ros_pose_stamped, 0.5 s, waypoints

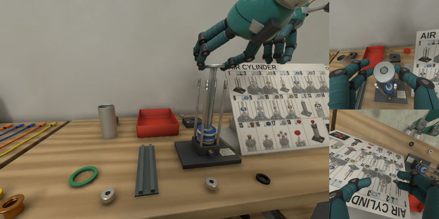R 529 -393 260, 0 0 -100, -40 92 0, 50, tips 0 -34 131, 12 33 132, -12 33 132. L 498 -180 257, 83 10 -54, 1 -98 -18, 47, tips 0 30 146, 12 -39 147, -12 -29 148. Base. Head -9 17. Camera 201 -14 240, 94 -14 -30, -15 -99 0
right_pose: {position: {x: 0.5295, y: -0.3929, z: 0.2596}, orientation: {x: -0.204, y: 0.979, z: 0.000, w: 0.000}}
right_gripper: {position: 0.0496}
right_thumb: {thumb_x: 0.0000, thumb_y: -0.0337, thumb_z: 0.1307}
right_index: {index_x: 0.0115, index_y: 0.0329, index_z: 0.1317}
right_middle: {middle_x: -0.0115, middle_y: 0.0331, middle_z: 0.1320}
left_pose: {position: {x: 0.4983, y: -0.1803, z: 0.2573}, orientation: {x: -0.877, y: 0.038, z: -0.473, w: 0.080}}
left_gripper: {position: 0.0466}
left_thumb: {thumb_x: 0.0000, thumb_y: 0.0300, thumb_z: 0.1460}
left_index: {index_x: 0.0115, index_y: -0.0389, index_z: 0.1467}
left_middle: {middle_x: -0.0115, middle_y: -0.0286, middle_z: 0.1483}
base: {forward: 0.0000, left: 0.0000, turn_left: 0.000}
head: {pan: -0.151, tilt: 0.300}

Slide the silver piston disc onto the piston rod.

right_pose: {position: {x: 0.5294, y: -0.3930, z: 0.2596}, orientation: {x: -0.204, y: 0.979, z: 0.000, w: 0.000}}
right_gripper: {position: 0.0500}
right_thumb: {thumb_x: 0.0000, thumb_y: -0.0339, thumb_z: 0.1308}
right_index: {index_x: 0.0115, index_y: 0.0330, index_z: 0.1316}
right_middle: {middle_x: -0.0115, middle_y: 0.0335, middle_z: 0.1319}
left_pose: {position: {x: 0.4978, y: -0.1805, z: 0.1559}, orientation: {x: -0.877, y: 0.038, z: -0.473, w: 0.080}}
left_gripper: {position: 0.0320}
left_thumb: {thumb_x: 0.0000, thumb_y: 0.0216, thumb_z: 0.1443}
left_index: {index_x: 0.0115, index_y: -0.0380, index_z: 0.1461}
left_middle: {middle_x: -0.0115, middle_y: -0.0175, middle_z: 0.1459}
base: {forward: 0.0000, left: 0.0002, turn_left: 0.000}
head: {pan: -0.153, tilt: 0.300}
